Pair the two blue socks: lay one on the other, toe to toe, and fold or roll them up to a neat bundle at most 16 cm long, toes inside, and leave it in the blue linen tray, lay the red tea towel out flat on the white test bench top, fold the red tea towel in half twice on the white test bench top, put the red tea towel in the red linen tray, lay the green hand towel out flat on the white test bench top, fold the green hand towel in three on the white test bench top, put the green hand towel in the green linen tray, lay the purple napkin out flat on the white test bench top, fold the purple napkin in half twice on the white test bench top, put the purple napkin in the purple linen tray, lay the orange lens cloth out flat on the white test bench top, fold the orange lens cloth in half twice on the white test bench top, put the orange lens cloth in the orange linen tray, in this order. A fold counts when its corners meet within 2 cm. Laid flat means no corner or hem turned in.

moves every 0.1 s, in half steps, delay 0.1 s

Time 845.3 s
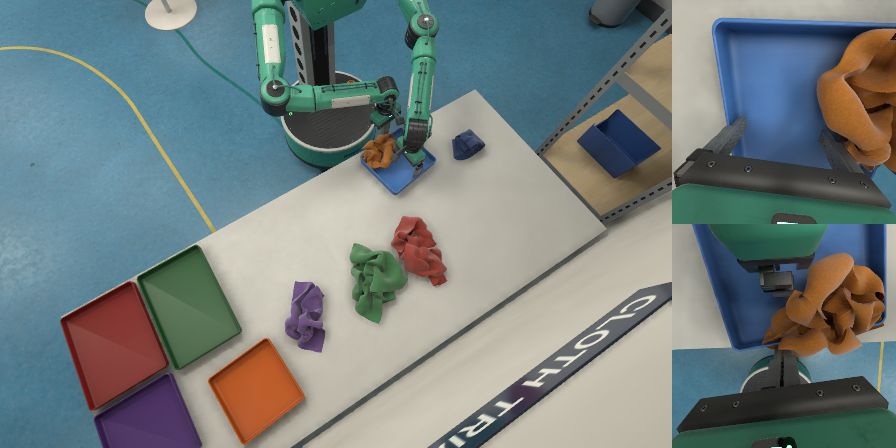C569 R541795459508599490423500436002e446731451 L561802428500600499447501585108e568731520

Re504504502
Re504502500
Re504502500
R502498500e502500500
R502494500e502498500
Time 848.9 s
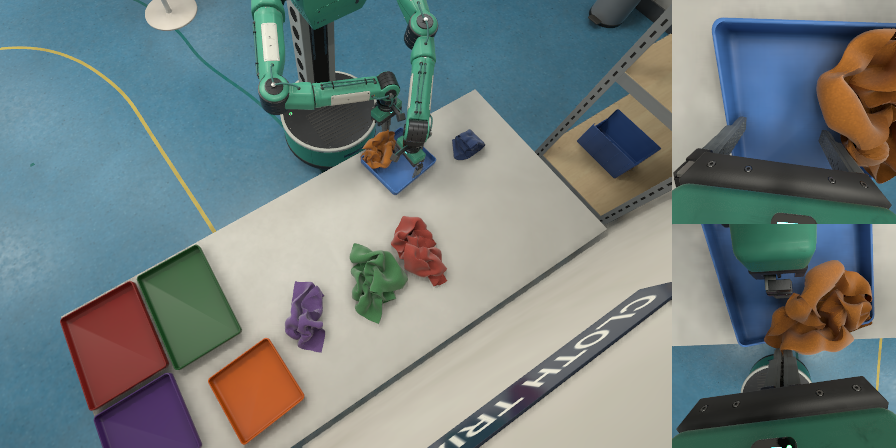C569 R541790459508599490423500436002e446728450 L561802428500600499447501585108e568731520

R500492500e500496500
R500490500e500496500
R502496500e502498500
R502500500e502502500
Re502500500
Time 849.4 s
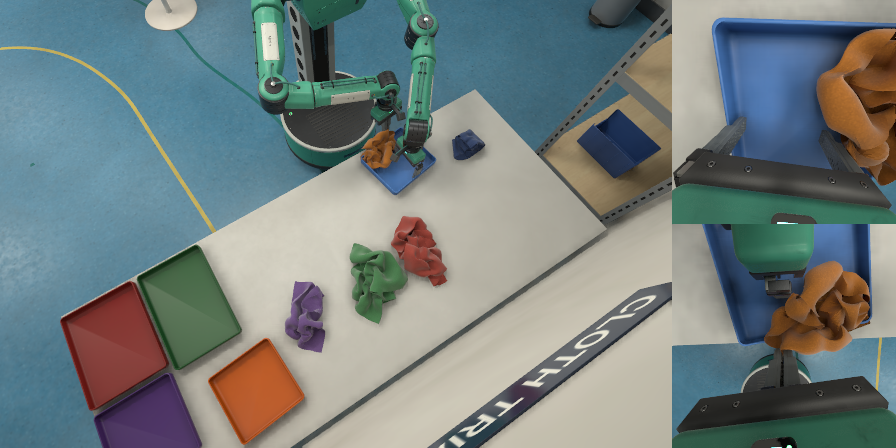C569 R541789459508599490423500436002e446727450 L561802428500600499447501585108e568731520

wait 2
R502498500
R502494500
R502492500
R502500500
R500500500
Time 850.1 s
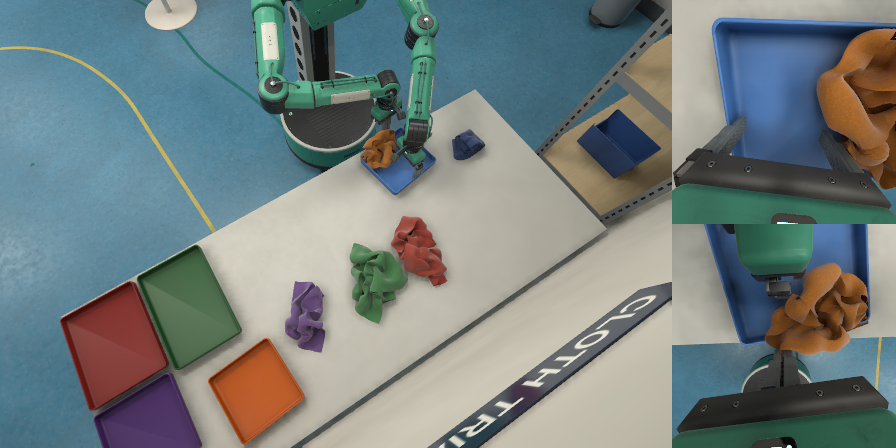C569 R541788459508599490423500436002e446727450 L561802428500600499447501585108e568731520

R500498500
R502496500
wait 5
R502502500
hold
hold
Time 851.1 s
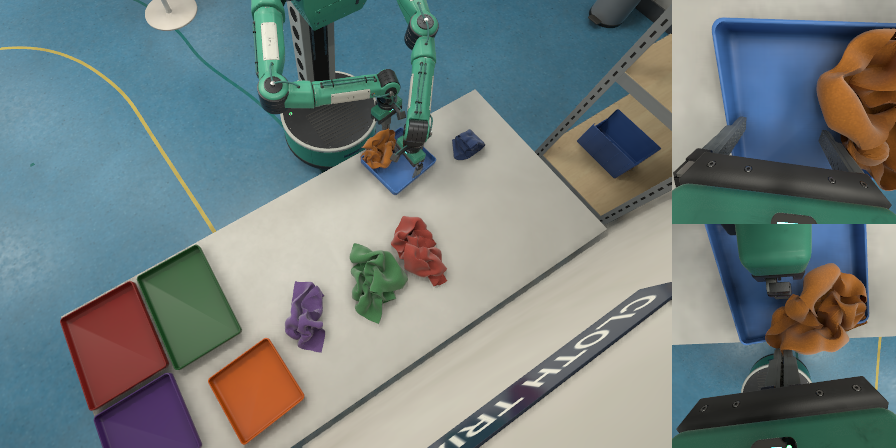C569 R541788459508599490423500436002e446727450 L561802428500600499447501585108e568731520

hold
R502498500
R502496500
R502492500
R502490500
R502492500
R502494500
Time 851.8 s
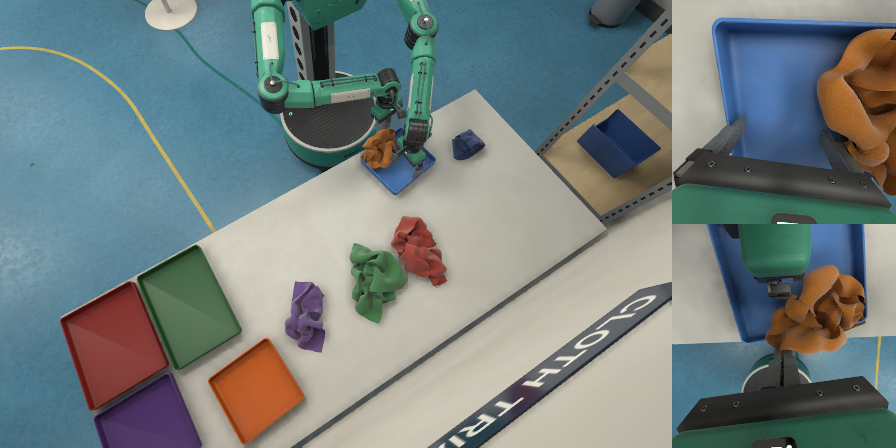C569 R541786459508599490423500436002e446726450 L561802428500600499447501585108e568731520

hold
hold
hold
hold
hold
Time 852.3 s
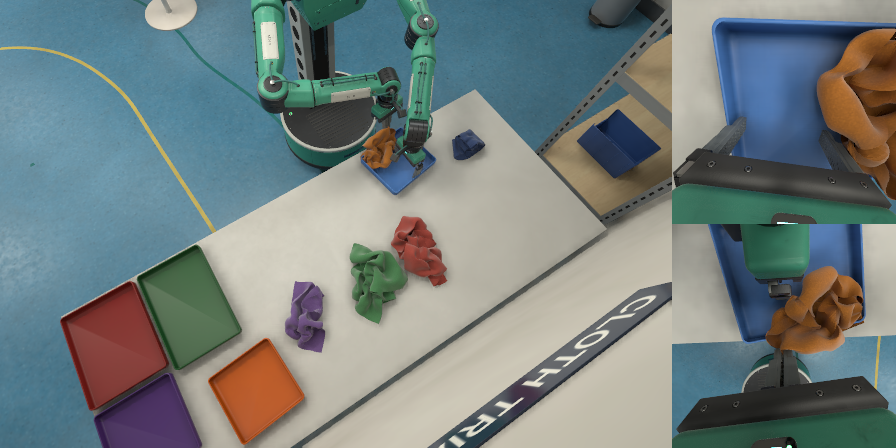C569 R541785459508599490423500436002e446726450 L561802428500600499447501585108e568731520

R500498500
R500494500
R502490500
R502490500
R502492500
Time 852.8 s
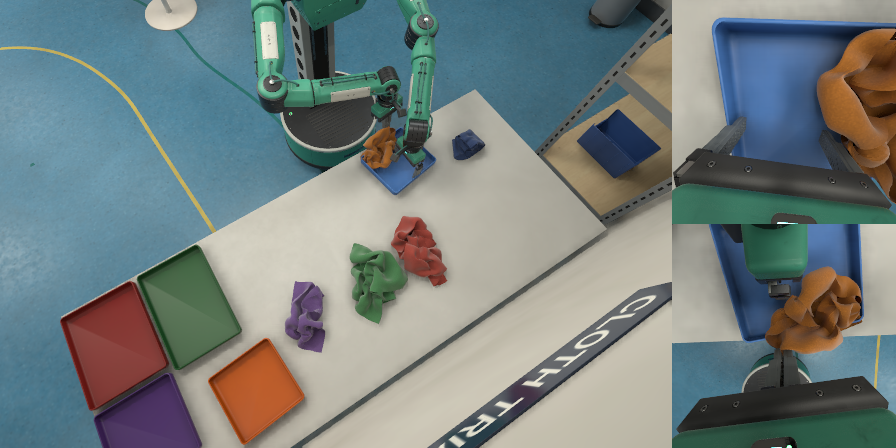C569 R541784459508599490423500436002e446725450 L561802428500600499447501585108e568731520

R502494498
hold
R502498500
hold
hold
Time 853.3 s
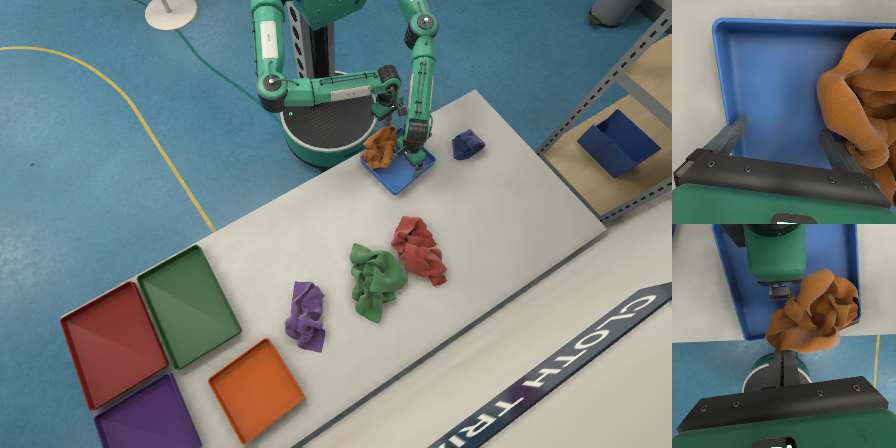C569 R541783459508599490423500436002e446724450 L561802428500600499447501585108e568731520

hold
R502498500
R502496500
R502492500
R502492500
R502492500
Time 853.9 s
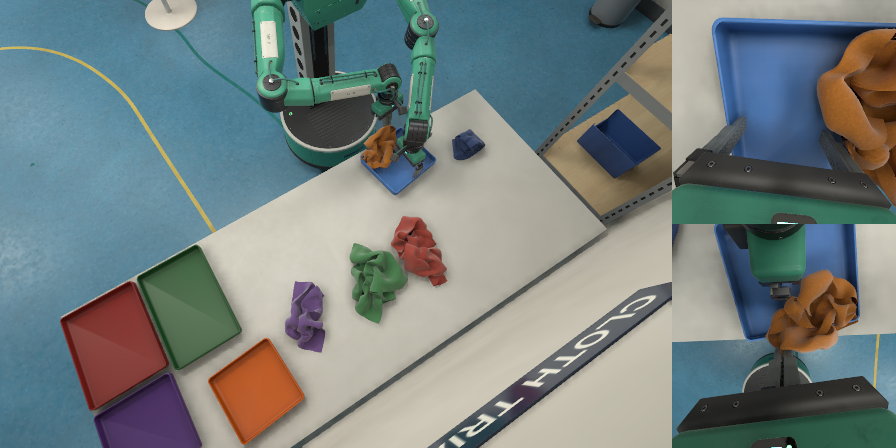C569 R541781459508599490423500436002e446724450 L561802428500600499447501585108e568731520

R502494500
hold
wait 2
R500498500
R500496500e500492500
R502492500
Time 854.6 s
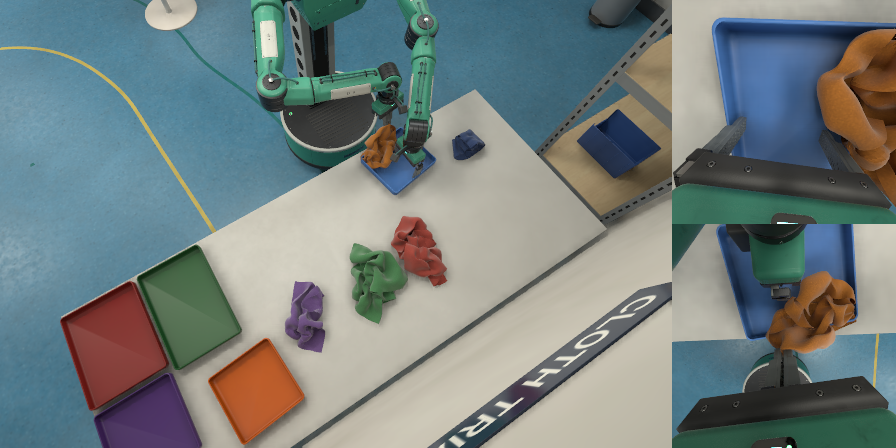C569 R541780459508599490423500436002e446723450 L561802428500600499447501585108e568731520

R502490500
R502492500
R502494500
hold
hold
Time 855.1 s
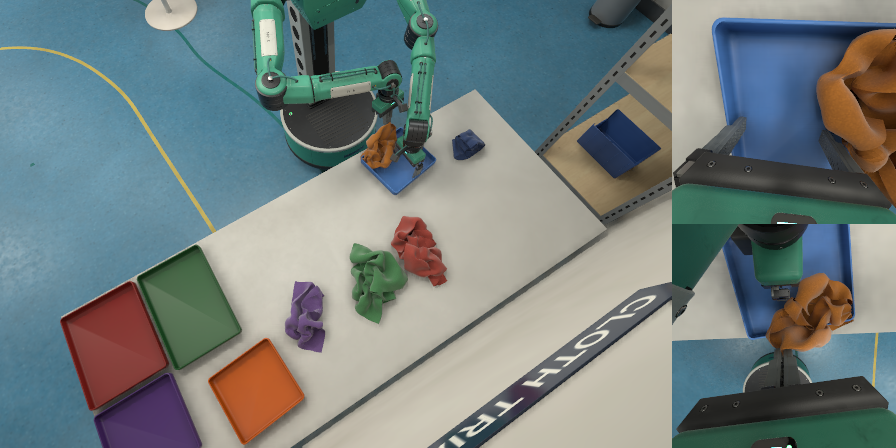C569 R541778459508599490423500436002e445721450 L561802428500600499447501585108e568731520

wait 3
R502498500
R502494500
R500492500
R500490500
R502492500
